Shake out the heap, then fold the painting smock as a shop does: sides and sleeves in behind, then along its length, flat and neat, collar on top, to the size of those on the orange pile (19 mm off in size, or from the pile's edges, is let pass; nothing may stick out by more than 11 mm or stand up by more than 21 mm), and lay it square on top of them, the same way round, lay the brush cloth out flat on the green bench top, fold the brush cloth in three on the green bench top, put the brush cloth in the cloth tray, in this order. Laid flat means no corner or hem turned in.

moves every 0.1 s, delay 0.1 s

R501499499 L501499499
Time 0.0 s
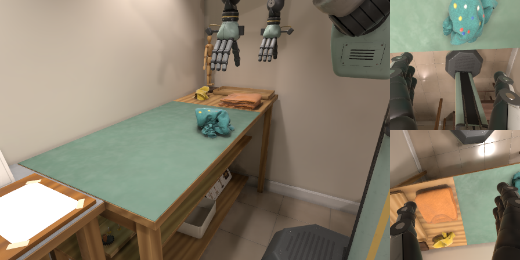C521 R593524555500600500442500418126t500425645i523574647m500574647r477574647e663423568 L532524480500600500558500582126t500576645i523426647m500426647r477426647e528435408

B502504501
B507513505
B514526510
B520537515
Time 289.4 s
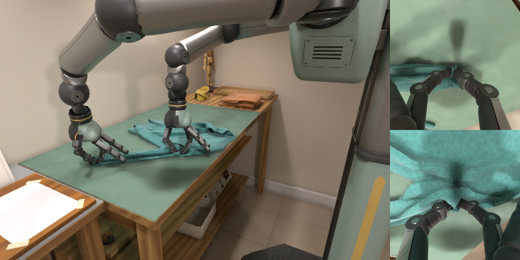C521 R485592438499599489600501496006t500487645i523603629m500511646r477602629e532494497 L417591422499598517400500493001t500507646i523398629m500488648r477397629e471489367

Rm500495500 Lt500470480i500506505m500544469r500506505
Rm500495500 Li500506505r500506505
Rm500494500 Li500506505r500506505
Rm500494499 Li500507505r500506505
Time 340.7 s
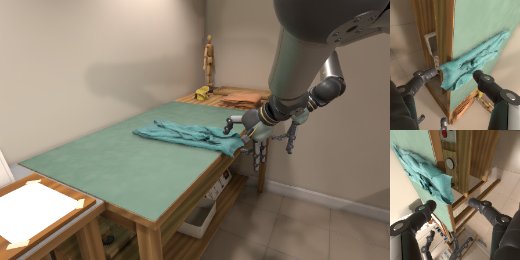C521 R571583460423563507558575468056t500459645i523601630m500533647r477602630e643509527 L533576420456569557437431535059t500539645i523397629m500462647r477398630e533492313

R496508501504500509500i500500501e505529488 L516515510507502509500e510548508
R495509501504500509500i500500501e507527488 L517515510507501510500e513552514
R494511501504500509500e510528487 L519518510508501512500
R495511500505499510500e512528487 L520520511509502513500e521555524
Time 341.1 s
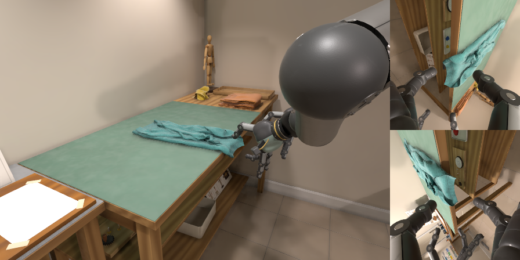C521 R568587460415552509549583473060t500460645i523603629m500538647r477602630e645521521 L540583425449558564447421530059t500539645i523397629m500462647r477399630e538512316

R495511501505499511500i500501499e513527487 L521520513509502513500e529557518
R496509501504500509500e511520489 L519516511508501511500e530546511
R499504500502500505500 L510507506
L504501502502500503500
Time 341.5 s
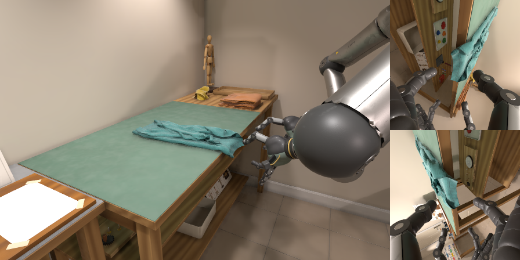C521 R565591461409539512537591480060t500460645i523601630m500538647r477602630e650532516 L548591429442541571462410521059t500539645i523397629m500462647r477399630e549534323

L500499501
hold
R497500501t500497500m500503500 L497501502t500503500m500497500
R488503506t500495500m500505500e502499502 L489505508t500505500m500495500
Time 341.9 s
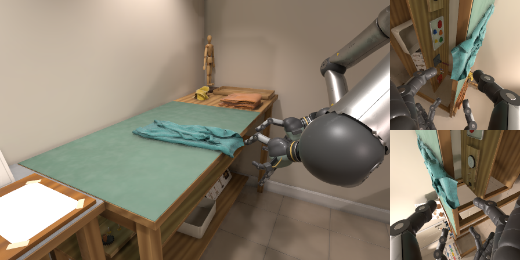C521 R565592461408538512535591480060t500460645i523601630m500538647r477602630e651533515 L548592430441538571464409520059t500539645i523397629m500462647r477399630e550536324

R480507509e503499502 L482507513t500505500
R479508510 L479508514
R480505509 L481506513
R482502508 L484502510
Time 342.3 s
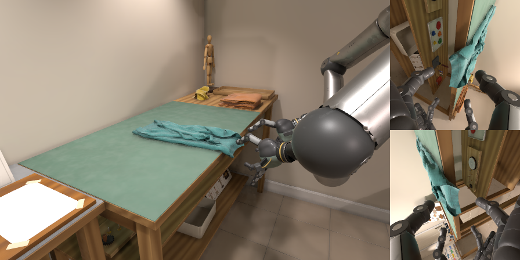C521 R558595464408538512535592480069t500456645i523601630m500542647r477602630e651532516 L541595435441538571464409519068t500543645i523397629m500458647r477399630e548535327

R485500507 L486499508
R486499507 L487499507
R486499507 L488499508
R486499507 L488499509
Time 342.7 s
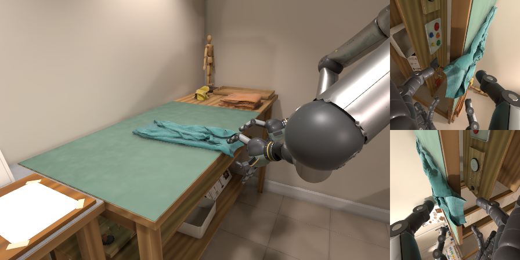C521 R550595468408538512535592480069t500456645i523601630m500543647r477602630e648530516 L534596439441538571464409520069t500544645i523397629m500458647r477399630e546533328

R486498508 L488499509
R486498507 L486499508
R489499506 L488498506
L494499503
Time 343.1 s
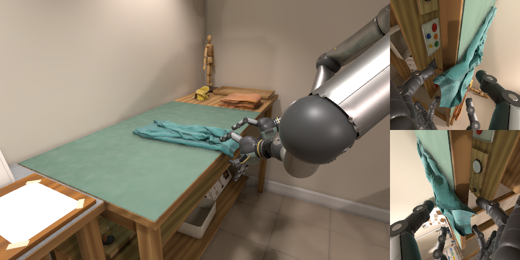C521 R543595471408538512535592480069t500456645i523601630m500543647r477602630e646528517 L528596443441538571464409519069t500544645i523397629m500458647r477399630e545531330

hold
hold
hold
Rt500503500i500501499m500497500 L502498499t500497500m500503500
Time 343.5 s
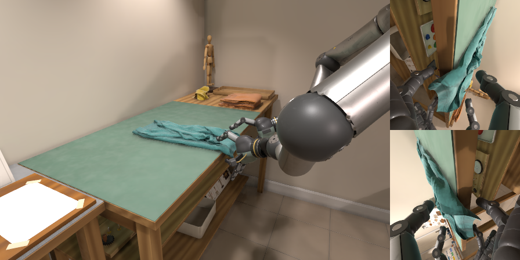C521 R542595472408538512535591480069t500456645i523601630m500543647r477602630e645528517 L527596444441538571464409520069t500544645i523397629m500458647r477399630e544531331

R501498499t500505500m500495500 L502498499t500495500m500505500
R502498498 L502498499
R502498498t500505500m500495500 L503498499t500495500m500505500
R503498498t500505500m500495500 L503497498t500495500m500505500
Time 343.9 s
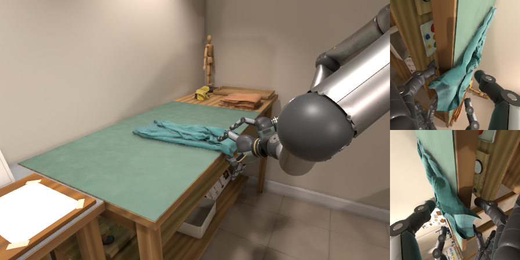C521 R542595472408538512535591480063t500459645i523601631m500539647r477602630e645528517 L527595444441538571464409520062t500541645i523397629m500461647r477399630e544531331

Rt500505500m500495500 Lt500495500m500505500e497497501
R502498499t500505500m500495500e497497501 L502498499t500495500m500505500
R502498499t500505500m500495500 Lt500495500m500505500
R502498498t500505500m500495500 L502498499t500495500m500505500
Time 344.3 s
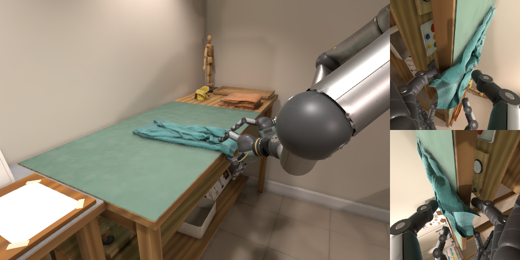C521 R543594472408538512535591480053t500464645i523601631m500534647r477602630e645528517 L528595444441538571464409520052t500536645i523397629m500466647r477399630e544530331

R503498498t500505500m500495500 L502497498t500495500m500505500
Rt500505500m500495500 Lt500495500m500505500
Rt500505500m500495500 Lt500495500m500505500
Rt500505500m500495500 L501499500t500495500m500505500
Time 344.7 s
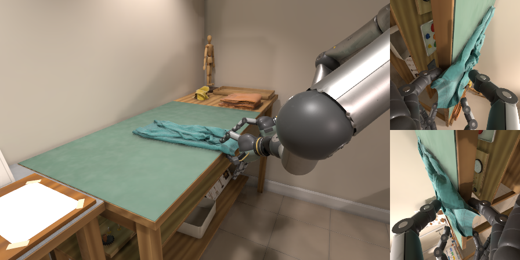C521 R544594471408538512535591480042t500469645i523601631m500528647r477602630e645527518 L528594443441538571464409520041t500531645i523397629m500472647r477399630e544530330

Rt500506500m500495500 Lt500495500m500505500
Rt500506500m500495500 Lt500495500m500505500
Rt500505500m500495500 Lt500495500m500505500
Rt500505500m500495500 Lt500495500m500505500
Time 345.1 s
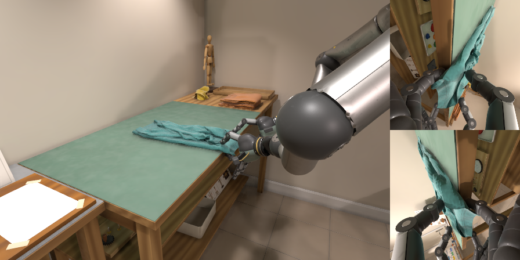C521 R543594471408538512535591480030t500475645i523601631m500523647r477602630e645527518 L528594443441538571464409520030t500526645i523397629m500478647r477399630e544530330

Rt500505500m500495500 Lt500495500m500505500
Rt500505500m500495500 Lt500495500m500505500
Rt500505500m500495500 Lt500495500m500505500
Rt500505500m500495500 Lt500495500m500505500
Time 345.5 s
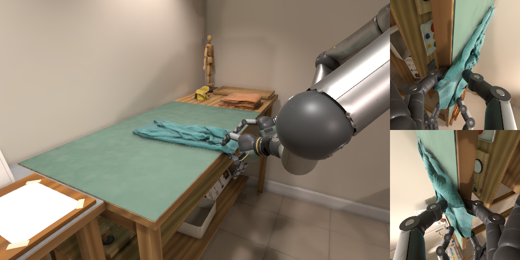C521 R543594471408538512535591480019t500480645i523601631m500517647r477602630e645527518 L528594443441538571464409520019t500520645i523397629m500483647r477399630e544530330

Rt500505500m500495500 Lt500495500m500505500
Rt500505500m500494500 Lt500495500m500505500
Rt500505500m500494500 Lt500495500m500506500
Rt500506500m500494500 Lt500495500m500507499
